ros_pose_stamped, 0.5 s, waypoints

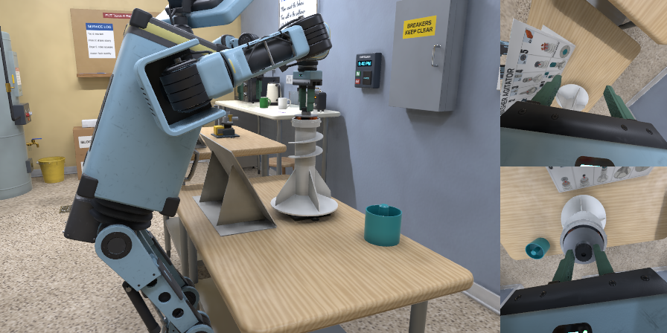R 510 44 378, 0 0 -100, -7 100 0, 36. L 420 353 400, 0 0 -100, 95 31 0, 80. Base. Camera -125 -1123 494, 34 91 -24, 94 -35 -1
right_pose: {position: {x: 0.5101, y: 0.0442, z: 0.3778}, orientation: {x: 0.035, y: -0.999, z: -0.001, w: 0.000}}
right_gripper: {position: 0.0361}
left_pose: {position: {x: 0.4203, y: 0.3531, z: 0.4002}, orientation: {x: -0.587, y: -0.810, z: -0.001, w: 0.001}}
left_gripper: {position: 0.0799}
base: {forward: 0.0000, left: 0.0000, turn_left: 0.000}

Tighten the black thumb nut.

right_pose: {position: {x: 0.5103, y: 0.0441, z: 0.3771}, orientation: {x: 0.514, y: -0.858, z: -0.001, w: 0.001}}
left_pose: {position: {x: 0.4206, y: 0.3530, z: 0.4002}, orientation: {x: -0.587, y: -0.810, z: -0.001, w: 0.001}}
